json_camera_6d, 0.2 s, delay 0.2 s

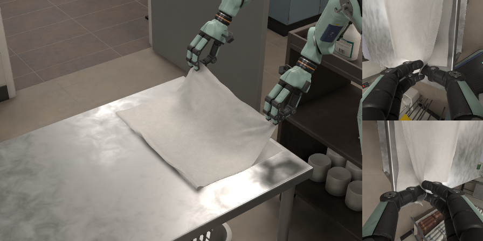R 56 -198 2173, -49 86 17, -66 -23 -72, 0, tips 0 -8 174, 15 7 174, -15 8 174. L 293 -7 1894, -49 86 18, 66 23 72, 0, tips 0 8 174, 15 -7 174, -15 -5 173. Camera 1191, 0 -82 -57
{"right": {"position": [0.056, -0.198, 2.173], "rotation": [0.574, 0.463, -0.675, -0.656, -0.233, -0.718], "gripper": 0.000, "thumb": [0.000, -0.008, 0.174], "index": [0.015, 0.007, 0.174], "middle": [-0.015, 0.008, 0.174]}, "left": {"position": [0.293, -0.007, 1.894], "rotation": [-0.572, -0.465, 0.675, 0.660, 0.228, 0.716], "gripper": 0.000, "thumb": [0.000, 0.008, 0.174], "index": [0.015, -0.007, 0.174], "middle": [-0.015, -0.005, 0.173]}}

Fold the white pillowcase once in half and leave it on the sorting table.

{"right": {"position": [0.016, -0.234, 2.116], "rotation": [0.576, 0.469, -0.670, -0.748, -0.029, -0.664], "gripper": 0.000, "thumb": [0.000, 0.000, 0.170], "index": [0.015, -0.002, 0.169], "middle": [-0.015, -0.002, 0.169]}, "left": {"position": [0.259, -0.042, 1.833], "rotation": [-0.575, -0.464, 0.674, 0.752, 0.025, 0.658], "gripper": 0.000, "thumb": [0.000, -0.001, 0.170], "index": [0.015, 0.002, 0.169], "middle": [-0.015, 0.001, 0.170]}}
